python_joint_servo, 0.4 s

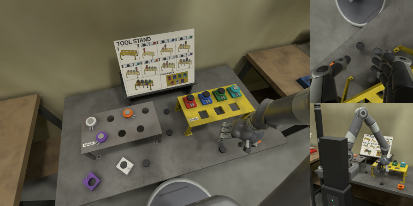R joints 28 20 -19 130 6 37 -117, 342 -279 140, 1 2 -100, 66 75 2, 62, tips 0 -44 176, 30 41 178, 0 41 178, -30 41 178. Torso joints 758. Base. Camera 222 151 839, 52 -14 -84, -27 -96 0
arm.servo_j([0.487, 0.355, -0.338, 2.274, 0.101, 0.642, -2.049])
arm.gripper.move(0.062)
arm.move_thumb(0.000, -0.044, 0.176)
arm.move_index(0.030, 0.041, 0.178)
arm.move_middle(0.000, 0.041, 0.178)
arm.move_ring(-0.030, 0.041, 0.178)
torso.move(0.758)
base.move(0.000, 0.000, 0.000)

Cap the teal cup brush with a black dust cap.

arm.servo_j([0.610, 0.530, -0.214, 2.297, 0.285, 0.408, -2.116])
arm.move_index(0.030, 0.042, 0.178)
arm.move_middle(0.000, 0.042, 0.178)
